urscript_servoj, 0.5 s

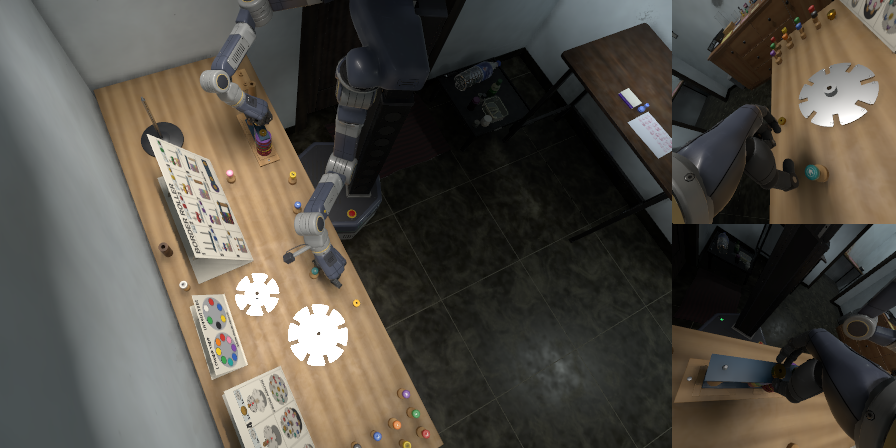R joints -13 72 -83 51 105 -99 -114, 368 99 144, 0 1 -100, -100 2 0, 24, tips 15 28 124, 24 67 125, 7 66 125, -10 41 57, -22 40 52. L joints 81 23 -16 90 -27 -94 59, 153 650 111, 0 0 -100, 64 -77 -1, 28, tips 16 -17 107, 16 -77 108, 6 -43 74, -10 -40 66, -21 -39 59. Torso joints 653. Base. Camera 304 948 1393, -14 -34 -93, -99 6 13
servoj([-0.2203, 1.2543, -1.4460, 0.8865, 1.8329, -1.7363, -1.9976]) # right
rq_move(192) # right
set_thumb([0.015, 0.028, 0.124]) # right
set_index([0.024, 0.067, 0.125]) # right
set_middle([0.007, 0.066, 0.125]) # right
set_ring([-0.010, 0.041, 0.057]) # right
set_little([-0.022, 0.040, 0.052]) # right
servoj([1.4147, 0.4013, -0.2816, 1.5625, -0.4713, -1.6356, 1.0259]) # left
rq_move(179) # left
set_thumb([0.016, -0.017, 0.107]) # left
set_index([0.016, -0.077, 0.108]) # left
set_middle([0.006, -0.043, 0.074]) # left
set_ring([-0.010, -0.040, 0.066]) # left
set_little([-0.021, -0.039, 0.059]) # left
set_torso([0.653])
set_base([0.000, 0.000, 0.0000])

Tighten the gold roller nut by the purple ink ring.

servoj([-0.4829, 1.3435, -1.5896, 0.7279, 1.6824, -1.9833, -2.7239]) # right
rq_move(172) # right
set_thumb([0.015, 0.023, 0.124]) # right
set_index([0.024, 0.070, 0.125]) # right
set_middle([0.007, 0.070, 0.125]) # right
set_ring([-0.010, 0.041, 0.064]) # right
set_little([-0.021, 0.039, 0.058]) # right
servoj([1.4145, 0.4002, -0.2819, 1.5637, -0.4718, -1.6357, 1.0263]) # left
rq_move(180) # left
set_index([0.016, -0.077, 0.107]) # left
set_middle([0.007, -0.043, 0.074]) # left
set_little([-0.021, -0.039, 0.060]) # left
set_base([0.000, 0.000, -0.0001])
